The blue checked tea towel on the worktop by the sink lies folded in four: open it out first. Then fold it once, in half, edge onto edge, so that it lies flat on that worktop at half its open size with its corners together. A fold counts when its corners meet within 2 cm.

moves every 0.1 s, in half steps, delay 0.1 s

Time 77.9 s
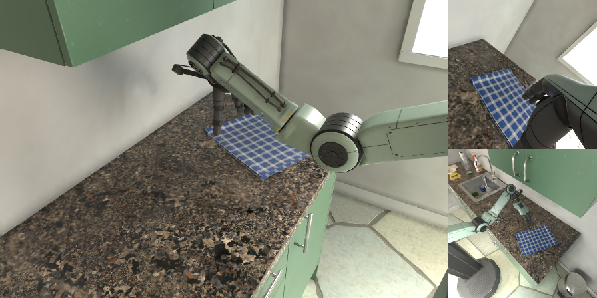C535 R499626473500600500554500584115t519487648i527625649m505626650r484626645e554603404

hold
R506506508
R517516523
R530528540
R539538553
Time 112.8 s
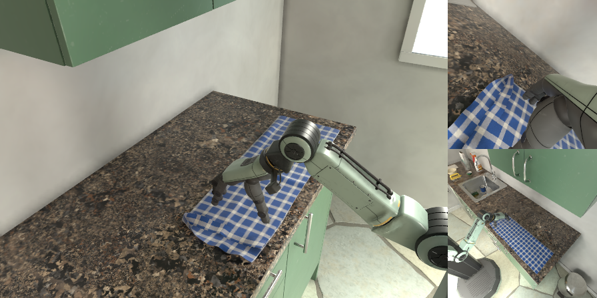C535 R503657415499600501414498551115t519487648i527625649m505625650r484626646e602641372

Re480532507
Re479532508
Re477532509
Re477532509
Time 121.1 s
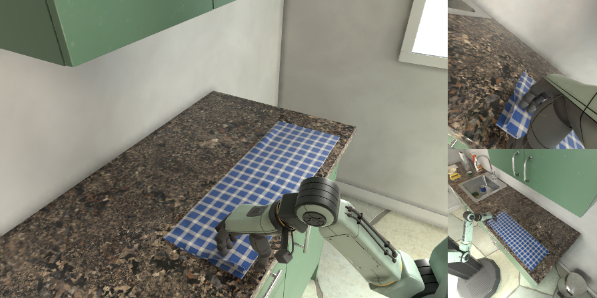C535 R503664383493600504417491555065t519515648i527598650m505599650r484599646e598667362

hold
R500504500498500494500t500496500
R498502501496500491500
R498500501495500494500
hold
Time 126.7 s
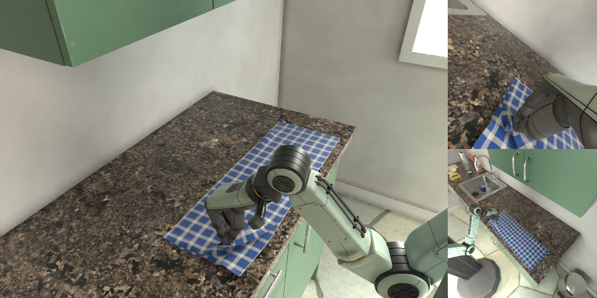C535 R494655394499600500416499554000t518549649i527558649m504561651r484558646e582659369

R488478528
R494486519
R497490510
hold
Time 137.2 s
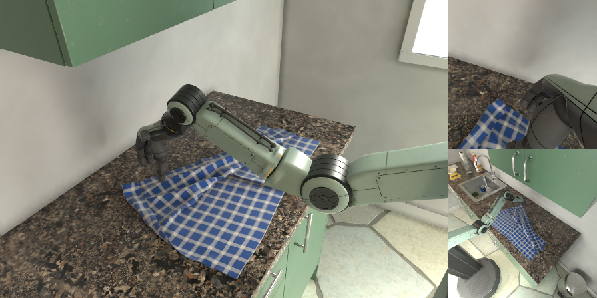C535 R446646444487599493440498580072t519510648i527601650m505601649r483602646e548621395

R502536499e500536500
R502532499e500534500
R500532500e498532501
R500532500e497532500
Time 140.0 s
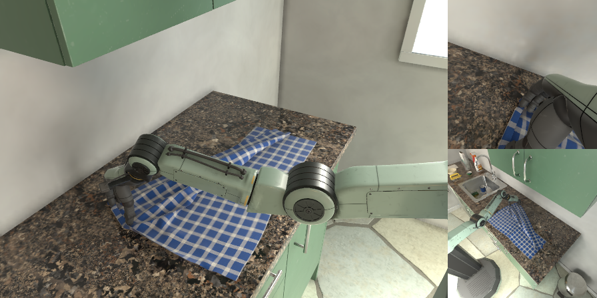C535 R425664424488599493440498580072t519510648i527601650m505601649r483602646e537619385

R495438494t501504500i500498500m500499500r500498500
R514442512500496500500t500507500i500494500m500495500r500495500
R528458522500492500500t500510500i500491500m500492500r500491500
R536472526500492500500t500511500i500489500m500489500r500490500
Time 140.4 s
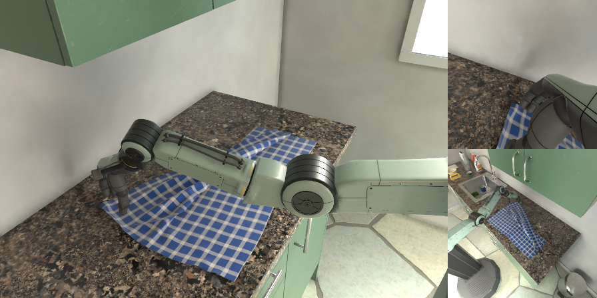C535 R425653423488599493439498579064t519515648i527598650m505599649r484599646e535613384

R537478527501492502500t500511500i500489500m500489500r500489500
R539482526502492499500t500499500i500500501m500501500r500495500
R533488521502494499500t501511498i500494499m500498499r500495500
R521492515500496500500t500498500i500499500m500499500r500498500
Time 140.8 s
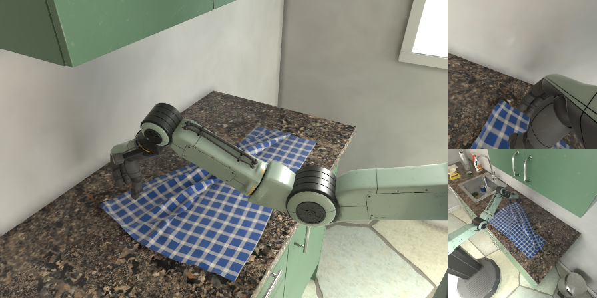C535 R433648429487599494434496575048t519523648i527589650m505591650r484588646e539624388

Rt500503501i500495500r500497500
Rt500500501m500497501r500498500
Rm500496500
R502500499t500508499i500495499m500498500
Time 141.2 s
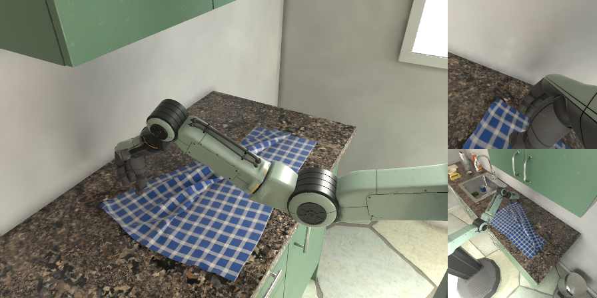C535 R435647430487599494433496574040t520527649i527585650m505587650r484585646e541626389

Rt501519496i500489498m500495499
R504500505t500501500i500498500m500498500r500498500
R515502517t500500501i500498501m500495501r500494500
R531502532502500499500t499498502i500498501m500493501r500491500
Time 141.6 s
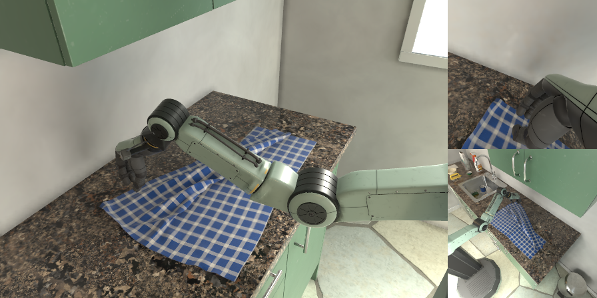C535 R435647431487599494433496574025t520537647i527578649m505583649r484583646e541626390

R551504552503500498500t500506501i500492500m500490500r500489500
R563504566505500496500t500509500i500494500m500489500r500494500
R567508568505498496500t500504500i500495500m500494500r500494500
R565506569505498496500t500504500i500496500m500496500
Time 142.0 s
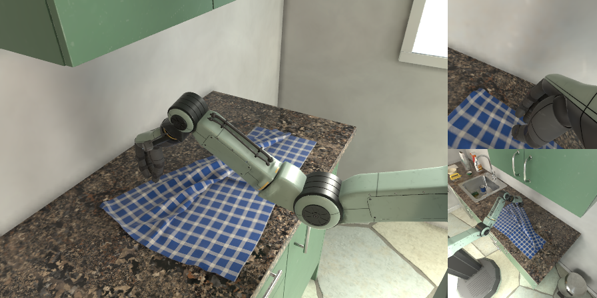C535 R447648443489599497433495574012t520541649i527572650m505572650r484573646e546633395

R565506569505500496500t500505499i500496499m500498499
R566506570505500496500t501512496i500493497m500496498
R568506569505500496500t499500500i500499500m500499500
R565506569505500496500t500502500i500499500m500499500
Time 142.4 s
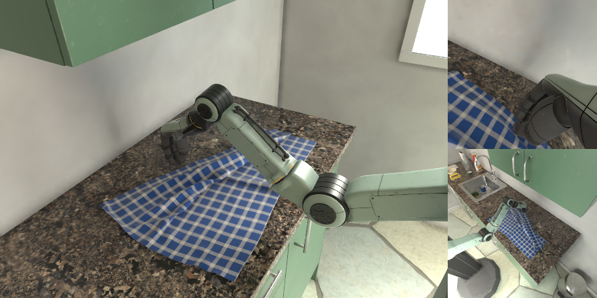C535 R462650459491600500433493573000t520549647i527566648m505568649r484570646e553640402

R565508569505500496500t500504499i500497500m500499500
R565508569505500496500t500497501i500501501m500501500
R566516566505500496500
R558530559505500496500
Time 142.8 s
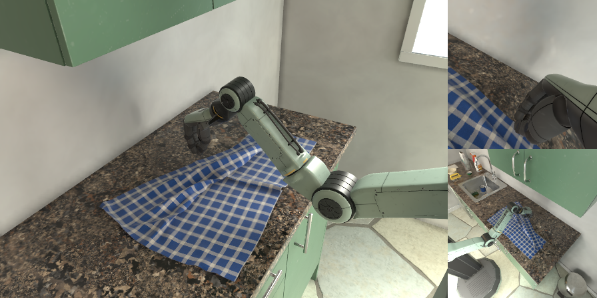C535 R477652474493600504432492573000t520548648i527566650m505568649r484570646e561645410

R536544538
R516552515502500499500
R505544504
R501530502
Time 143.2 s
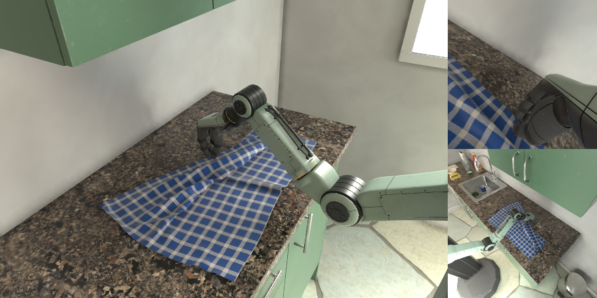C535 R484661481494600506432492573006t520544649i527568650m505569650r484570646e567650412

R500514500
hold
hold
R497502502
R489502513
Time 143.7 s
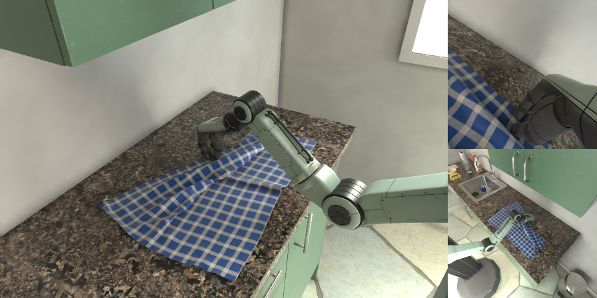C535 R484664481494600506432491573006t520544649i527568650m505569650r484570646e568652411

R479502525
R467502539
R457500549
R453500551
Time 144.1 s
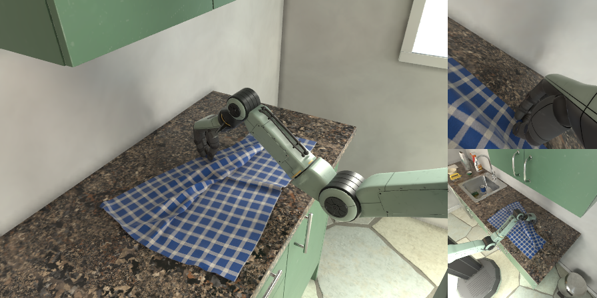C535 R479664486495600506432492573007t519543649i527568650m505569650r484570646e566646414

R454500549t500501500
R460498544
R469498535
R476498525
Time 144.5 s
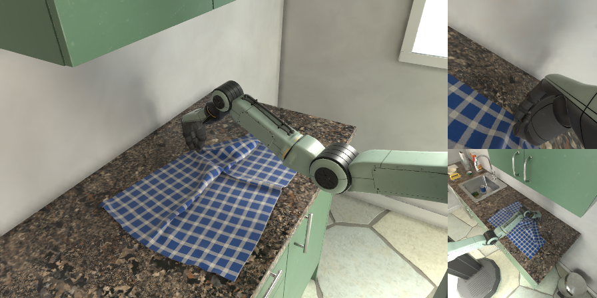C535 R470664497495600505432493573007t519543649i527568650m505569650r484570646e560629421

R485500516
R491500509
hold
hold
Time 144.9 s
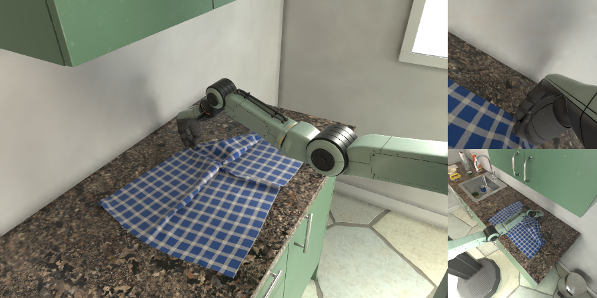C535 R466664501495600506432492573006t519543649i527568650m505569650r484570646e558620423

hold
R502480499
R506458501
R522442506502502503500
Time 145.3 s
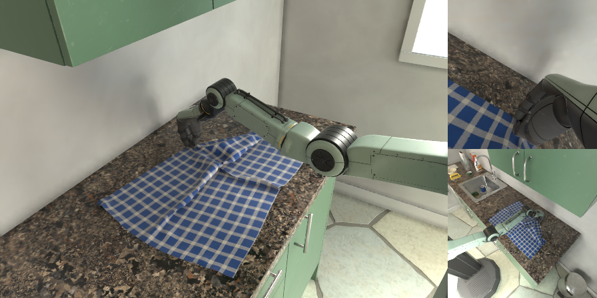C535 R466663501495600506432492573006t519544649i527568650m505569650r484570646e558621423

R544442510502504503500
R565460514502506503500
R576480519502506503500
R573494519501506502500
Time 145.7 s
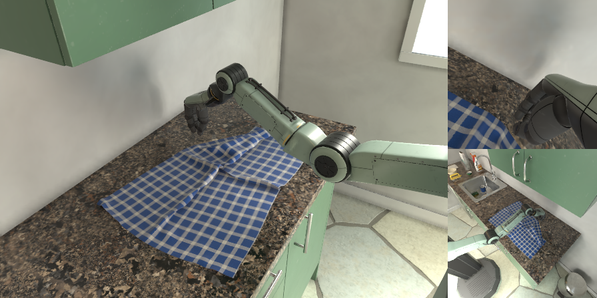C535 R475651503492599509435488575006t520544649i527568650m505569650r484570646e562628424

R563496516503504500500
R550496511502504499500
R536498508
R519498506
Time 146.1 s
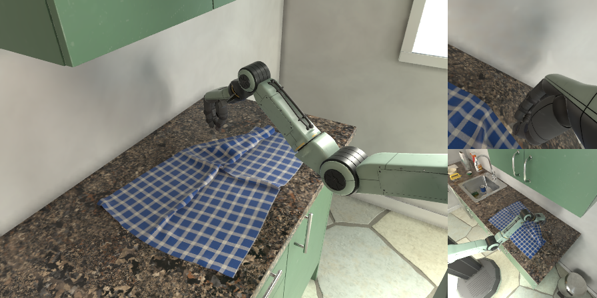C535 R489650506491599511438485577006t520544649i527568650m505569650r484570646e569638425

R507500502500500500500
hold
hold
R512518503496500498500
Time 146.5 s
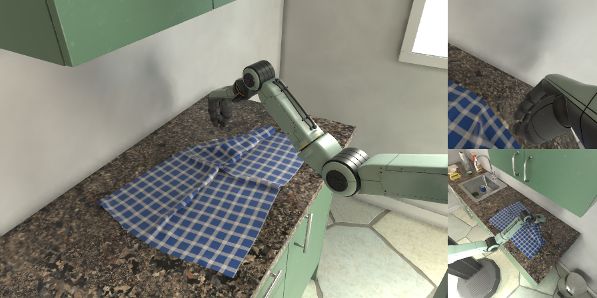C535 R491650507491599511438485577006t519544649i527568650m505569650r484570646e570639425

R522536506494498495500
R523550508494498495500
R516554505496498498500
R510548503499498498500
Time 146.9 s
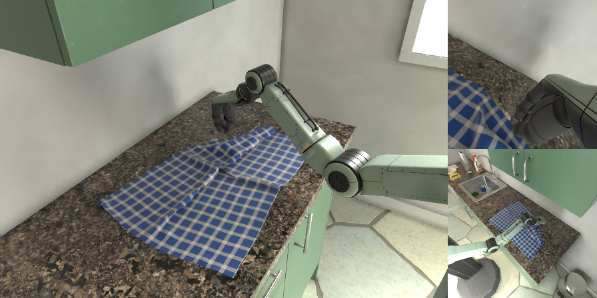C535 R495656508493599508437490577006t520544649i527568650m505569650r484570646e572641426

R506534501
R502516499
hold
Rt500499500
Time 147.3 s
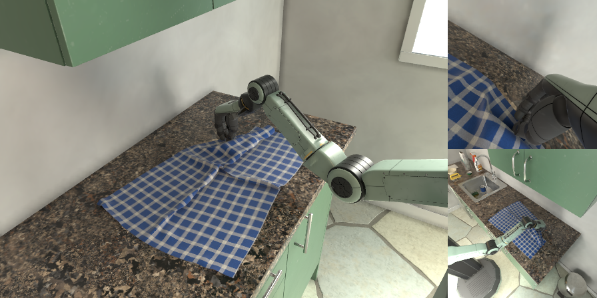C535 R496664508494600507436491576006t520544649i527568650m505569650r484570646e574644425

hold
R497502502
R490502510501500502500
R480500520505500504500
R466500532508500507500
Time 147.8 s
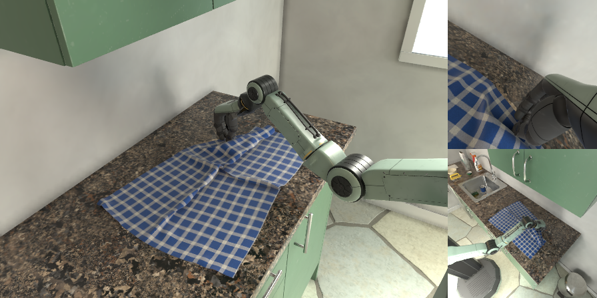C535 R495664509494600508436490576006t519543649i527568650m505569650r484570646e574643425

R456498542510500510500
R456496545514500512500
R457494543518500514500
R456492542520500517500
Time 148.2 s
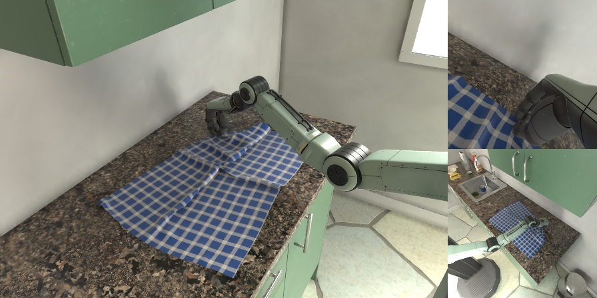C535 R486664518488598514437481575006t519543649i527568650m505569650r484570646e571636428

R458492541523500521500
R464494536521498519500
R471500531519498516500
R478500524514500512500
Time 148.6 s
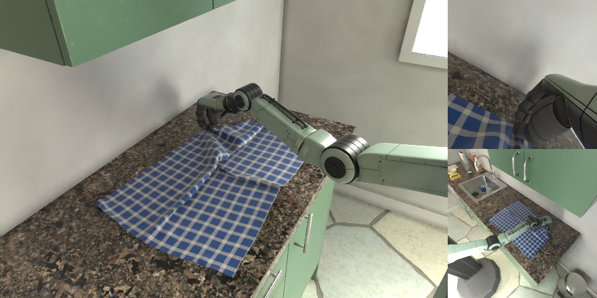C535 R477662527476593528439463571007t519543649i527568650m505569650r484570646e569631429

R485500516509500509500
R493500508506500505500
hold
R500498500
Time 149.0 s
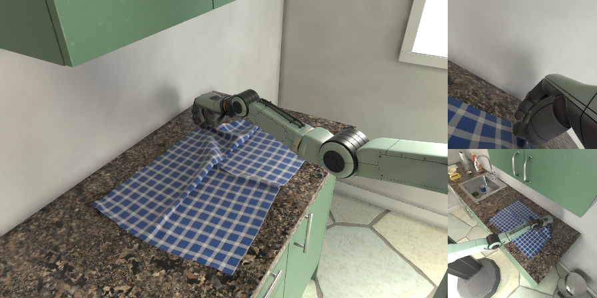C535 R473663531470589534442455567007t519543649i527568650m505569650r484570646e569628430

hold
hold
R503486500
R504466499499500498500
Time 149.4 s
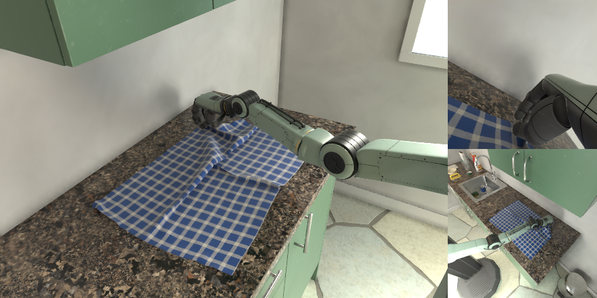C535 R473662531470589535442454567007t519543649i527568650m505569650r484570646e569629430

R525454497494502495500
R554454495486506491500
R577462493479510485500
R587466491479512481500
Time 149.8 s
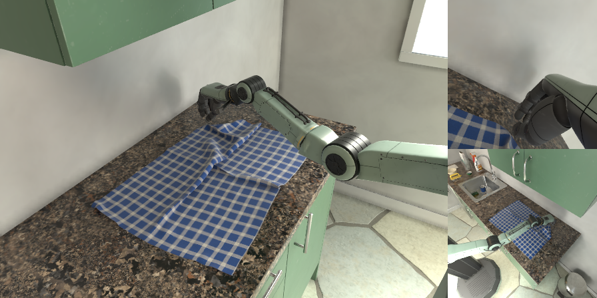C535 R481653530475592529442462572007t520543649i527568650m505569650r484570646e570631430

R593474484481512484500
R595482480485510489500
R595490478489510491500
R597494476490508493500
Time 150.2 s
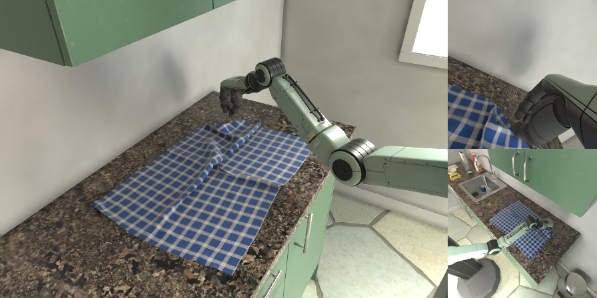C535 R502648526486597520446476580007t520543649i527568650m505569650r484570646e576636432

R597498474490508493500
R597498474491508494500
R596498472491508494500
R597498474490508493500
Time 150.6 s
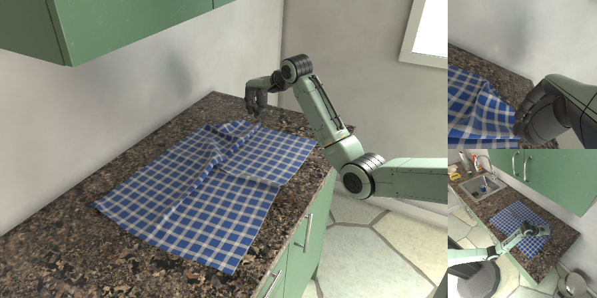C535 R523647520490598515450482585007t520543649i527568650m505569650r484570646e584647431

R588498478492506493500
R573500481494504495500
R555500484494504495500
R539500489495504496500
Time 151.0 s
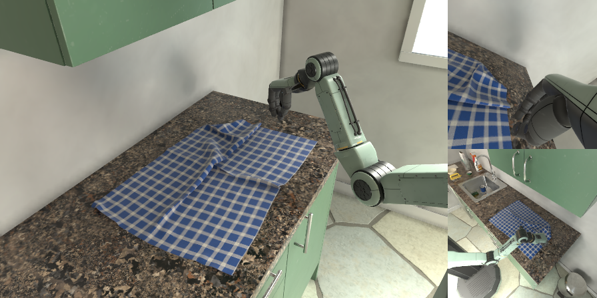C535 R541647515494599511454487588007t520543649i527568650m505569650r484570646e592653430

R524500492
hold
hold
hold
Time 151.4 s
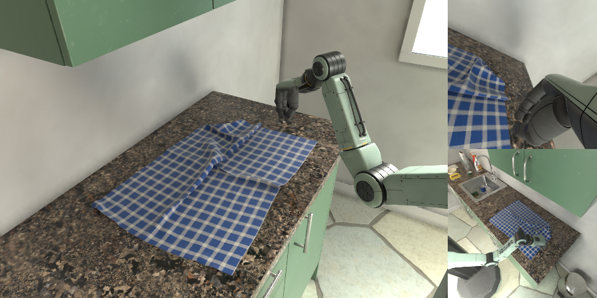C535 R545647513495599510455489589007t520543649i527568650m505569650r484570646e594655430

R515510487499502498500
R533522471497504500500
R553536454496506498500
R563544444496508498500
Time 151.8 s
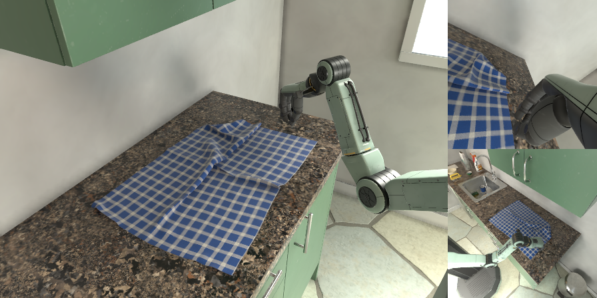C535 R550650509496600509457490590007t520543649i527568650m505569650r484570646e596658428

R555548450496508498500
R540548463496506498500
R522544479
R508534494
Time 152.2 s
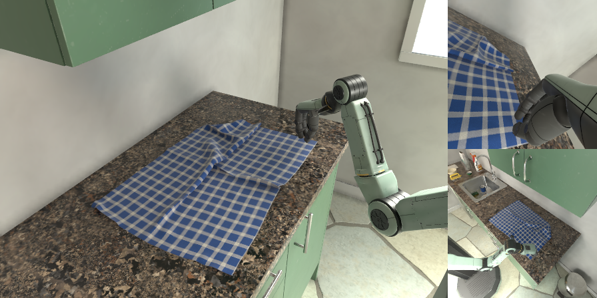C535 R561661499497600507461492592007t520543649i527568650m505569650r484570646e603669419

R500518500
hold
R500500500
hold
R503500500
R512500503t500501500
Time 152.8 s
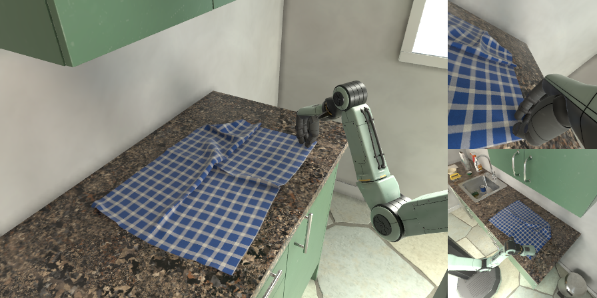C535 R561664499497600506461493592006t519543649i527568650m505569650r484570646e604672416

R525502507500502500500
R540502510501504502500
R549502513
R555504514503504500500t499499500
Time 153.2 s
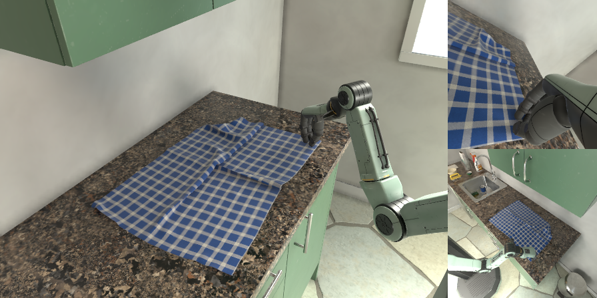C535 R566664500497600507462493592005t520545648i527568650m505569650r484570646e607672417

R555504514
R555504514502504499500t499498500
R555504514502506499500t499497501
R545504511501504502500
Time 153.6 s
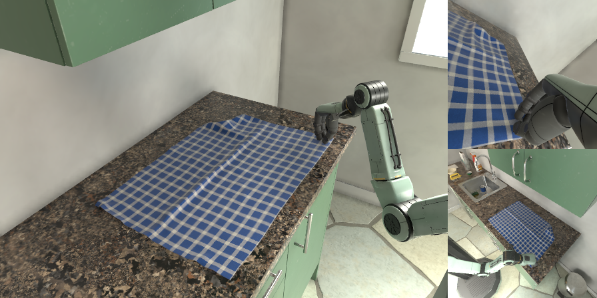C535 R578664503497600509465491593004t520546648i527568650m505569650r484570646e613674417

R537504510501502502500t499496501
R530504508
R519504506t498496501
R510504503t498496501
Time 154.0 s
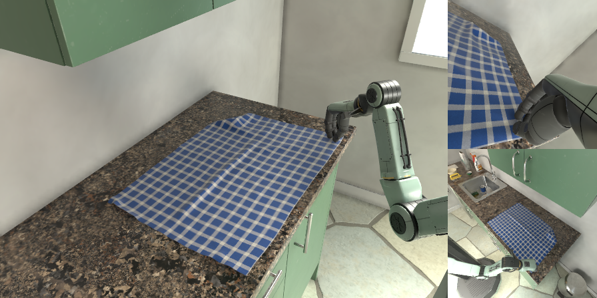C535 R587664505496599510467490594005t520545648i527568650m505569650r484570646e617674418

hold
hold
hold
R496482501500502500500t498496501
R486464505502502499500
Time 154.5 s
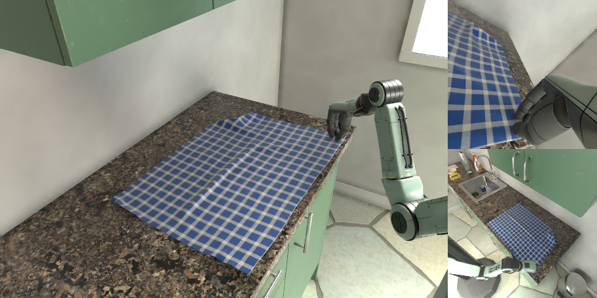C535 R588664506496599510467490594006t520544649i527568650m505569650r484570646e618674418

R457458522503496500500t499500500
R428460538503490500500t501502499
R417464546503490500500t501503499
R413468547504490502500
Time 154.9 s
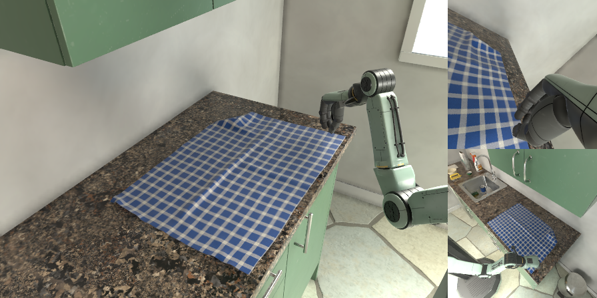C535 R580656511496599511465489593008t518541649i527568650m505569650r484570646e613668425

R411472545503488500500
R410472543503488500500
R409474542501490502500
R410478539500490500500
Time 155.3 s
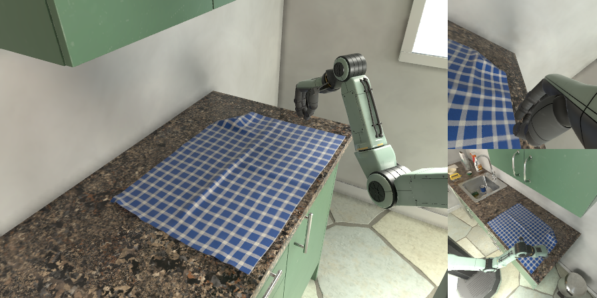C535 R560649521495599511457488589006t519543648i527568650m505569650r484570646e603656433

R420480533500490500500
R436484527500492500500
R454488519
R469490512501498502500
